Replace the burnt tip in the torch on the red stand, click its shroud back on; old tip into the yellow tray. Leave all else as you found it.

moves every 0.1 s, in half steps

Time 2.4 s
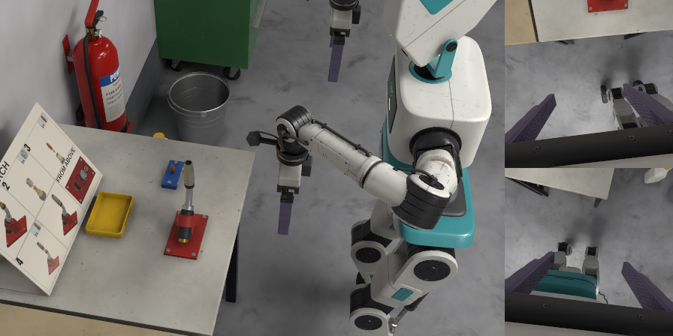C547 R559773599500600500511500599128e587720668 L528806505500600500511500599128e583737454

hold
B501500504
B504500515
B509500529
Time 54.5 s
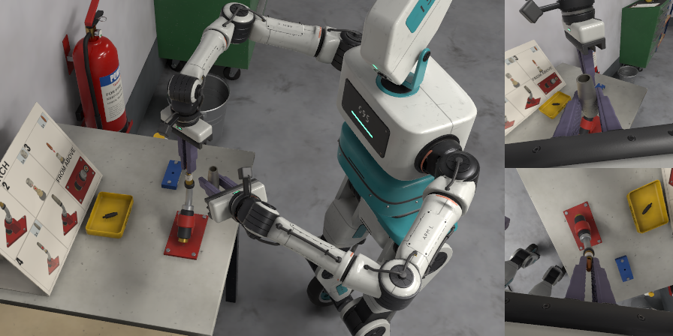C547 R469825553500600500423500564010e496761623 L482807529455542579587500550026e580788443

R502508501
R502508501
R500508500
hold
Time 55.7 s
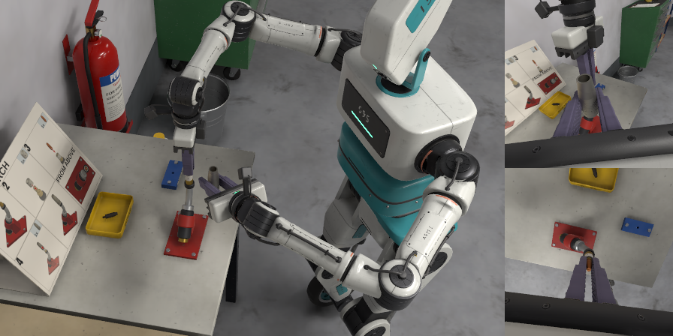C547 R469827553500600500519500598010e497759623 L482807529455542579587500550026e580788443

R503502499500606500500
R501502498500608500500e504486499
R501502498500608500500
R501502498500608500500
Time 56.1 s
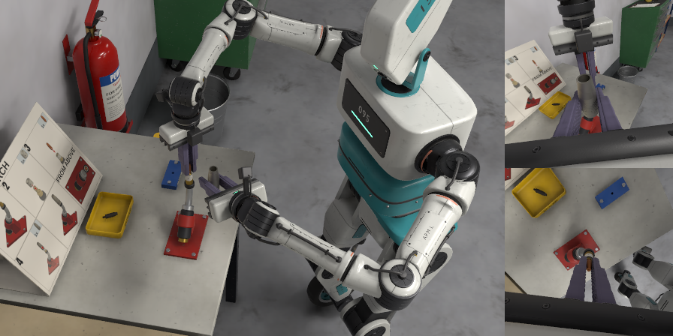C547 R469827553500600500585500552010e497757622 L482807529455542579587500550026e580788443

R501502498500608500500
R501502498500608500500
R501502498500606500500e505484497
R501502498500606500500
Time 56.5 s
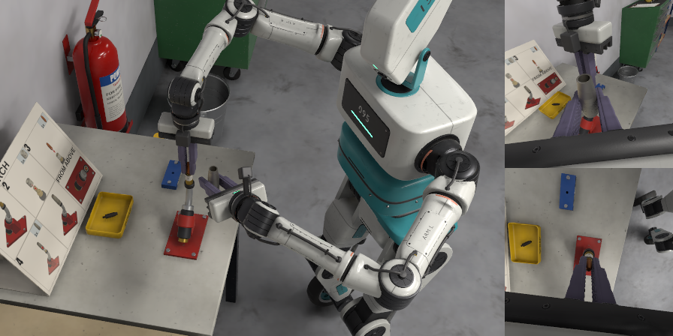C547 R469827553500600500596500473010e498755621 L482807529455542579587500550026e580788443

R500502500500608500500
R500502500500608500500
R500502500500608500500
R500502500500608500500e508480496
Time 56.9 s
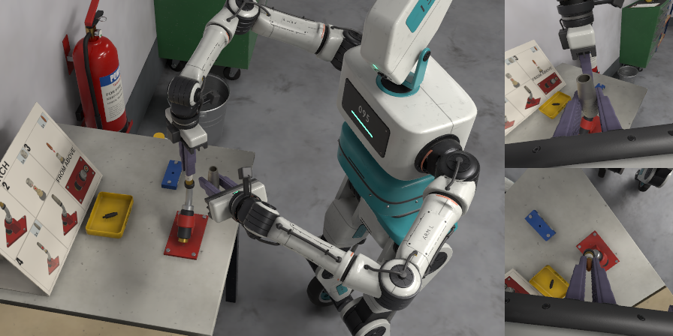C547 R469827553500600500544500410010e499752621 L482807529455542579587500550026e580788443

R500502500500606500500
R500502500502606501500
R500502500502608501500
R500502500500608500500
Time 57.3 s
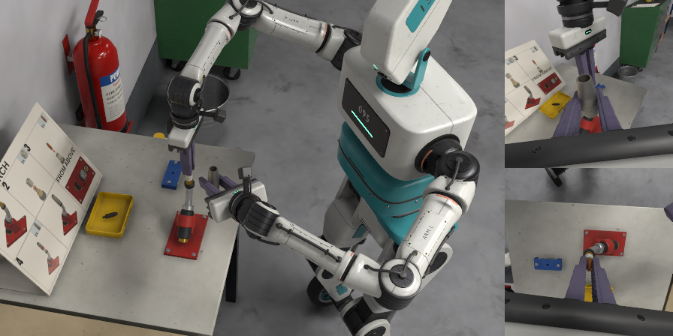C547 R469827553500600500464500407010e500748620 L482807529455542579587500550026e580788443

R499502502500608500500
R499502502502608501500
R499502502502608501500e509480490
R500502500502608501500
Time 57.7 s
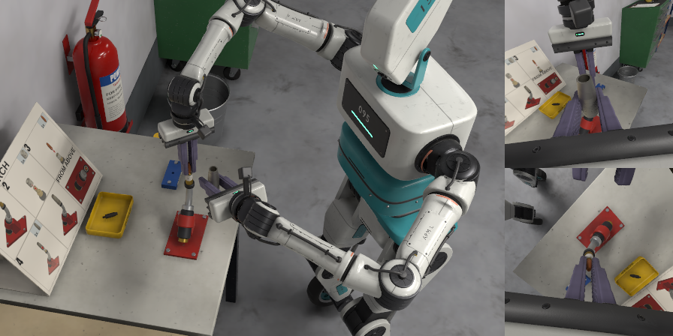C547 R469827553500600500407500464010e502745619 L482807529455542579587500550026e580788443

R500502500502600501500
R500500500500560500500
R499500502500520500500
hold
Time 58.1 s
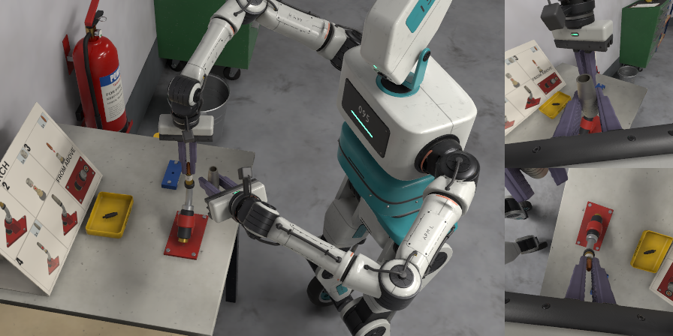C547 R469827553500600500400500501010e503742618 L482807529455542579587500550026e580788443

hold
R500502500500510500510
hold
R500500500502466501500
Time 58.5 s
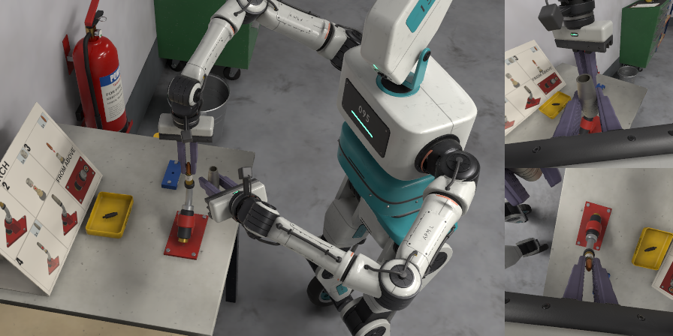C547 R469827553500600500400500502020e503742618 L482807529455542579587500550026e580788443

R500500500500418500500
R500500500500396500500
R500500500500394500500e494514506
R500500500500394500500
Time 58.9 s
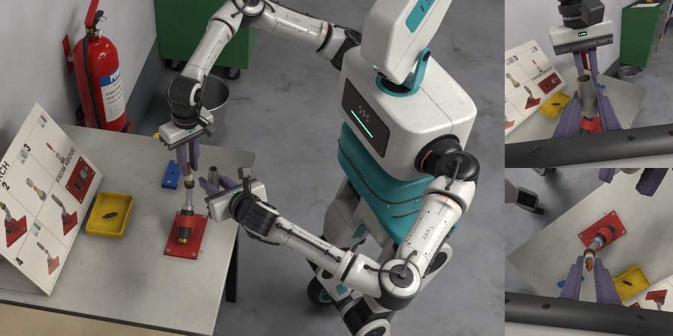C547 R469827553500600500428500431020e501746619 L482807529455542579587500550026e580788443

R500500500500394500500
R500500500500392500500
R500500500500392500500
R500500500500394500500e496510505
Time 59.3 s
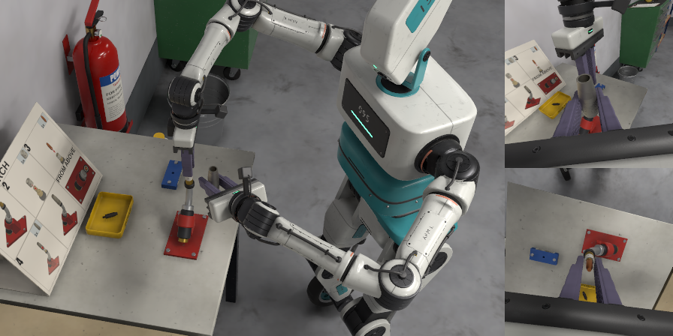C547 R469827553500600500502500400020e500750620 L482807529455542579587500550026e580788443

R500500500500394500500
R501500498500394500500
R500500500500394500500
R500500500500394500500
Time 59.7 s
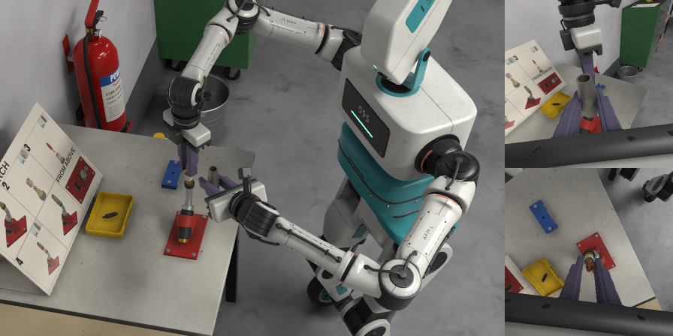C547 R469827553500600500574501433020e499753621 L482807529455542579587500550026e580788443

R500500500500394500500
R500500500500392500500e497510503
R500500500500392500500
R500500500500394500500
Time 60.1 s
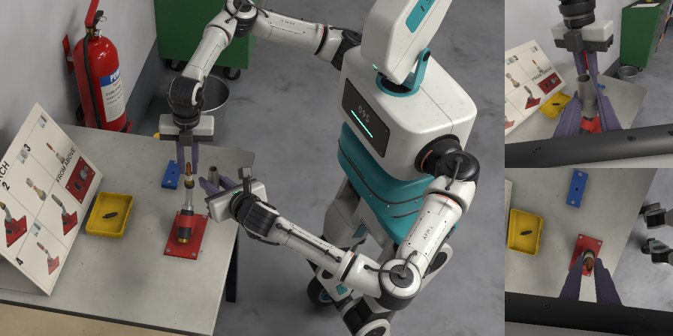C547 R469827553499600500600501510020e498755622 L482807529455542579587500550026e580788443

R500500500501394498500
R500500500501394498500e498506499
R501500498500394500500
R501500498500394500500
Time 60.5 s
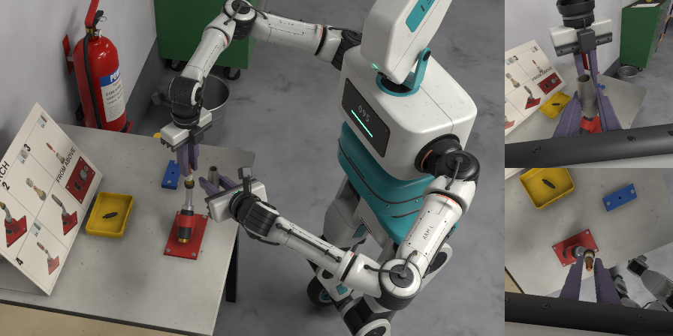C547 R469827553500600500561500579020e497758622 L482807529455542579587500550026e580788443

R500500500500394500500
R499500502500394500500
R502500501500392500500
R500500500500392500500e500504500
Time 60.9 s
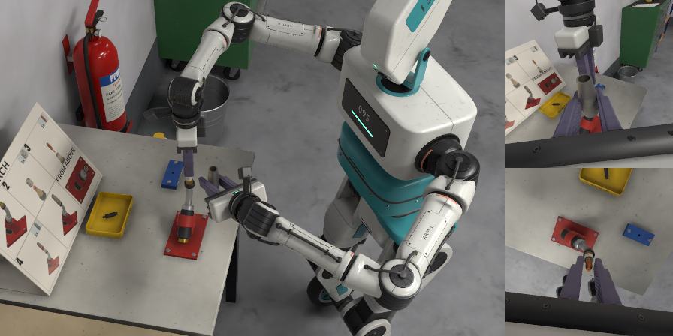C547 R469827553500600500483500598020e496761623 L482807529455542579587500550026e580788443

R500500500500400500480
R500500500500430500500
R500500500500470500500
R500500500500532500500
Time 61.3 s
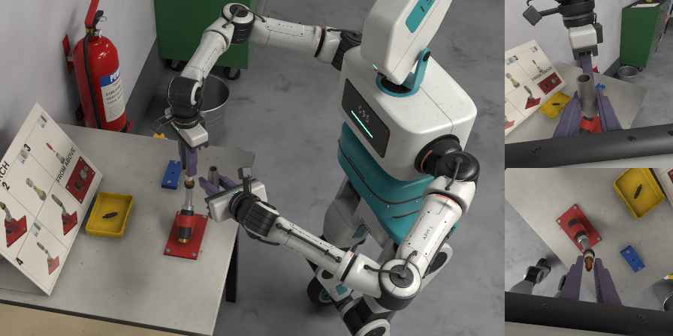C547 R469827553500600500447500585014e496761623 L482807529455542579587500550026e580788443

R500500500500584500500
R500500500500604500500
R500500500500606500500e503486499
R500500500500608500500
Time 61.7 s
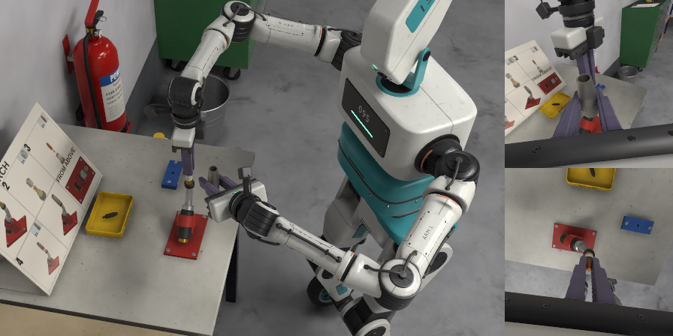C547 R469827553500600500523500597010e497760623 L482807529455542579587500550026e580788443

R500500500500608500500
R500500500500608500500
R500500500500608500500
R500500500500608500500e505484497
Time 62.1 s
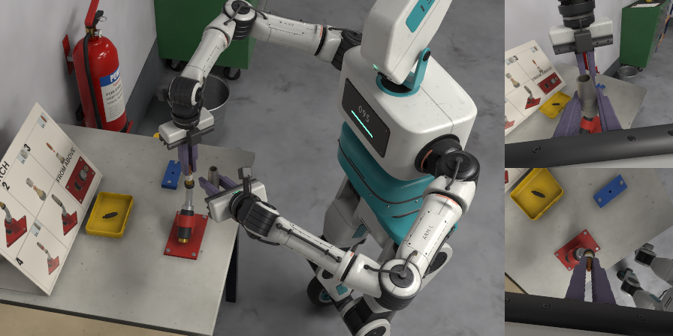C547 R469827553500600500588500548010e497758622 L482807529455542579587500550026e580788443

R500500500500608500500
R500500500500608500500
R500500500500608500500
R500500500500608500500
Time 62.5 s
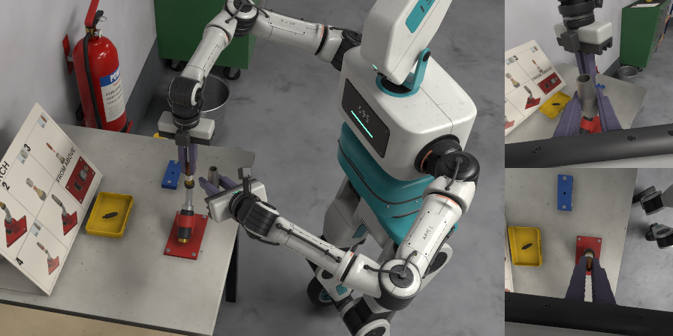C547 R469827553500600500595500468010e498755622 L482807529455542579587500550026e580788443

R500500500500608500500e506482495
R500500500500608500500
R500500500500606500500
R500500500500606500500
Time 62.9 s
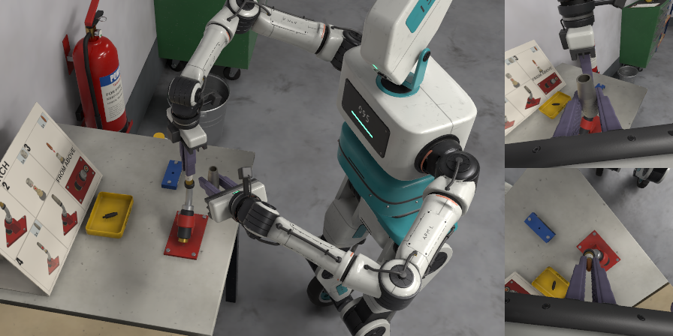C547 R469827553500600500540500408010e499752621 L482807529455542579587500550026e580788443

R500500500500608500500
R500500500500608500500
R500500500500608500500e507480492
R500500500500608500500
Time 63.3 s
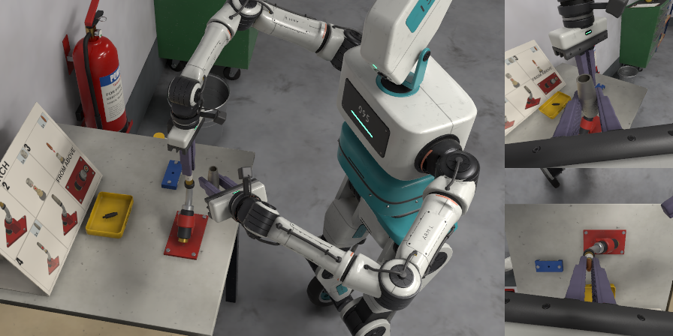C547 R469827553500600500459500409010e500749620 L482807529455542579587500550026e580788443

R500500500500608500500
R500500500500608500500
R500500500500608500500
R500500500500608500500e512476489
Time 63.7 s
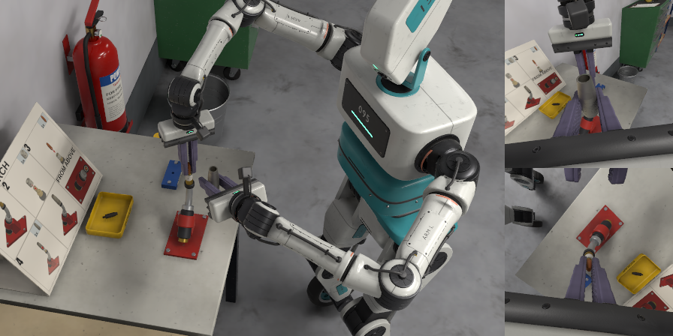C547 R469827553500600500405500469010e502745619 L482807529455542579587500550026e580788443

R500500500500600500500
R500500500500560500500
R500500500500520500500
hold
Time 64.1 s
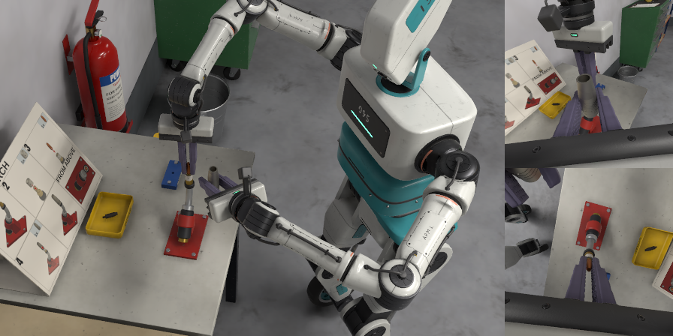C547 R469827553500600500400500507010e503742617 L482807529455542579587500550026e580788443

hold
R500500500500510500510
hold
R500500500500466500500
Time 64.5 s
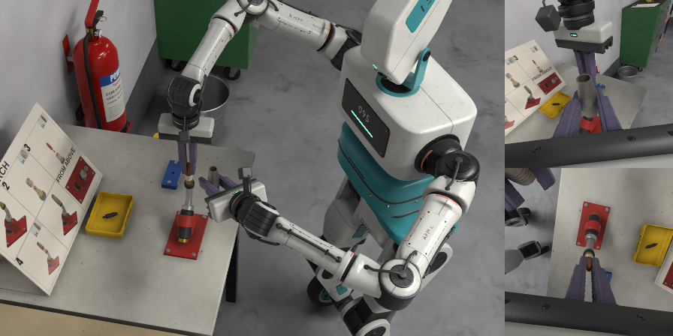C547 R469827553500600500400500507020e503742617 L482807529455542579587500550026e580788443

R500500500500416500500
R500500500500396500500
R500500500500394500500
R500500500500392500500
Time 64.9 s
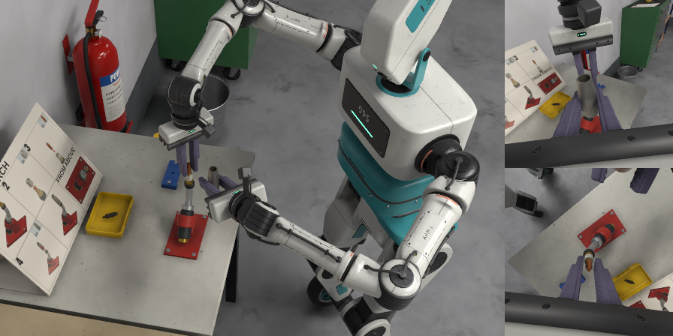C547 R469827553500600500425500434020e501746619 L482807529455542579587500550026e580788443

R500500500500392500500
R500500500500392500500
R500500500500392500500e496512505
R500500500500394500500
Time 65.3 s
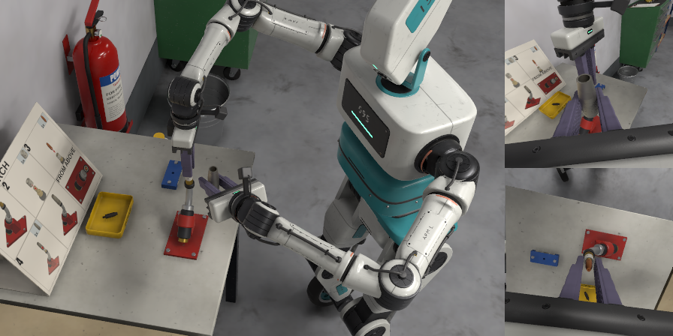C547 R469827553500600500498500400020e500750620 L482807529455542579587500550026e580788443

R500500500500394500500
R500500500500392500500
R500500500500392500500
R500502500500392500500e497508503
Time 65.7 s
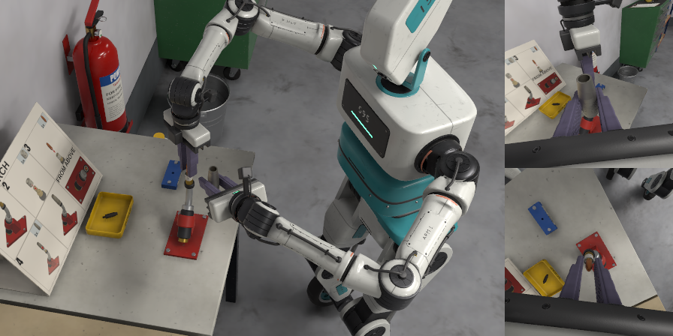C547 R469827553500600500572500431020e499753621 L482807529455542579587500550026e580788443

R500500500500392500500
R500500500500392500500
R502500501500394500500
R500500500500394500500
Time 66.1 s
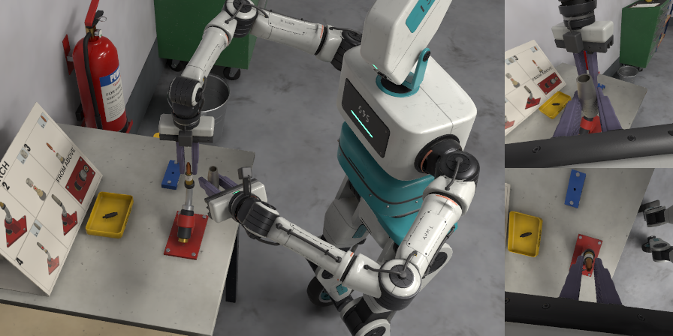C547 R469827553499600500600501507020e498756622 L482807529455542579587500550026e580788443

R500500500501392498500
R500500500501392498500e498508499
R500500500500392500500
R500500500500392500500
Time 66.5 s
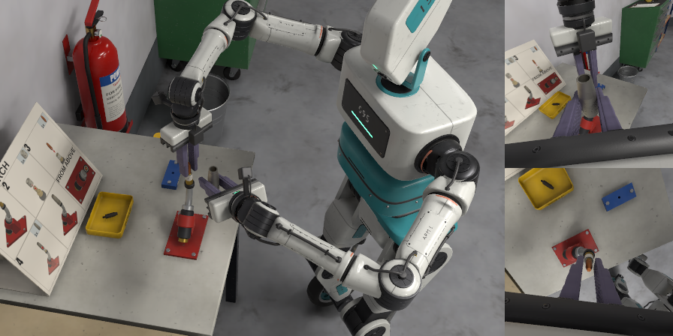C547 R469827553500600500562500578020e497758622 L482807529455542579587500550026e580788443

R500500500500392500500
R500500500500392500500
R502500501500394500500e498504499
R500500500500394500500
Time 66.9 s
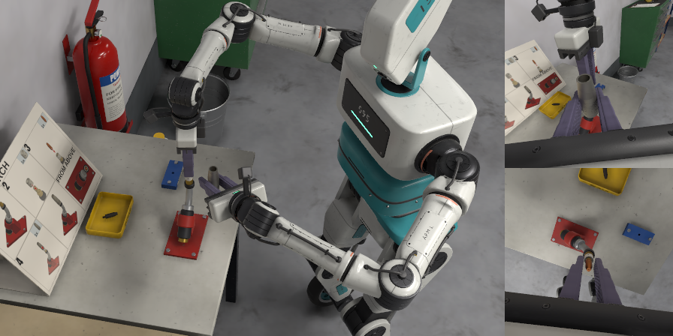C547 R469827553500600500484500599020e496760623 L482807529455542579587500550026e580788443

R500500500500398500480
R500500500500428500500
R500500500500470500500
R500500500500532500500
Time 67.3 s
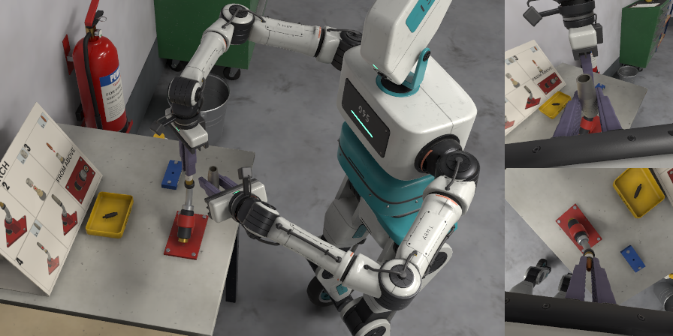C547 R469827553500600500448500585010e496762623 L482807529455542579587500550026e580788443

R500500500500584500500
R500500500500604500500e503488499
R500500500500608500500
R500500500500608500500
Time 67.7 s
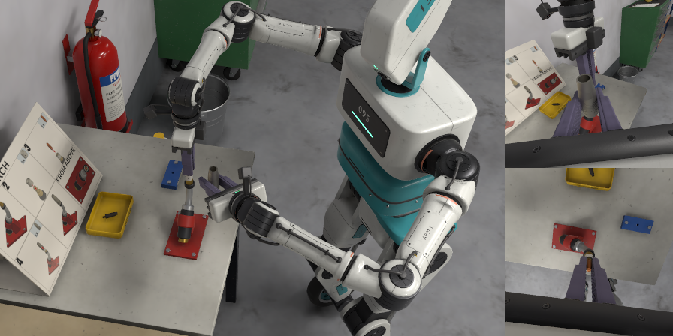C547 R469827553500600500524500597010e497760623 L482807529455542579587500550026e580788443

R500500500500608500500
R500500500500608500500e504484499
R500500500500608500500
R500500500500608500500
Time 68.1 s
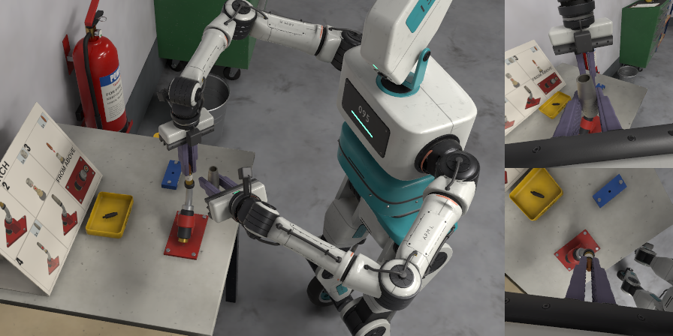C547 R469827553500600500588500547010e497757622 L482807529455542579587500550026e580788443

R500500500500608500500
R500500500500608500500
R500500500500608500500e505484497
R500500500500606500500
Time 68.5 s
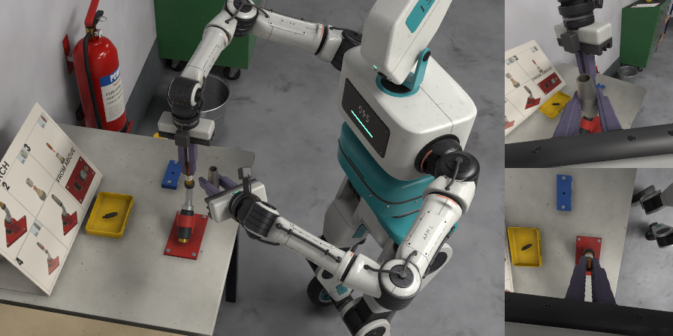C547 R469827553500600500594500467010e498755622 L482807529455542579587500550026e580788443

R500500500500606500500
R500500500500608500500
R500500500500608500500
R500500500500608500500e506482494
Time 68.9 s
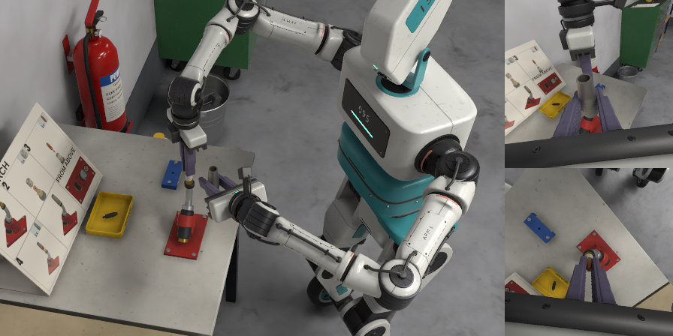C547 R469827553500600500539500408010e499753621 L482807529455542579587500550026e580788443

R500500500500608500500
R500500500500608500500
R500500500500608500500
R500500500500608500500
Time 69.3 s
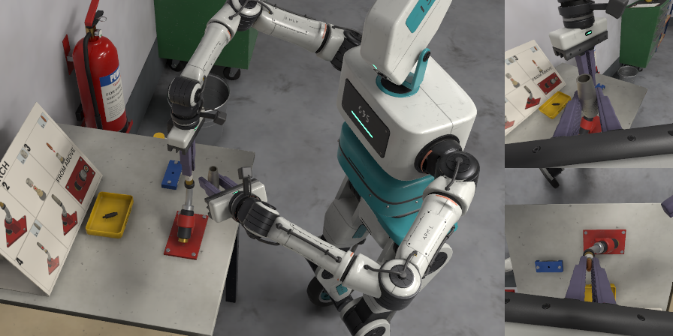C547 R469827553500600500458500409010e500749620 L482807529455542579587500550026e580788443

R500500500500608500500
R500500500500608500500e509478490
R500500500500608500500
R500500500500608500500
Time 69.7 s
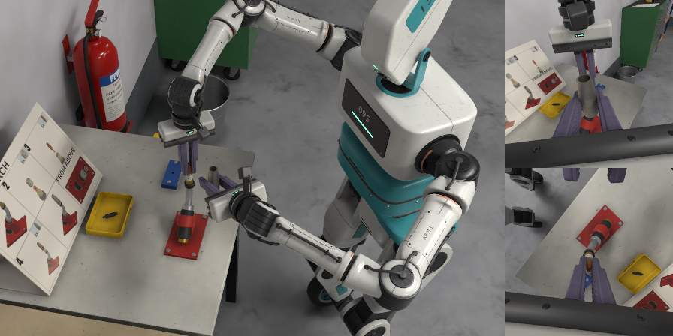C547 R469827553500600500405500470010e502745619 L482807529455542579587500550026e580788443

R500500500500600500500
R500500500500560500500
R500500500500520500500
hold
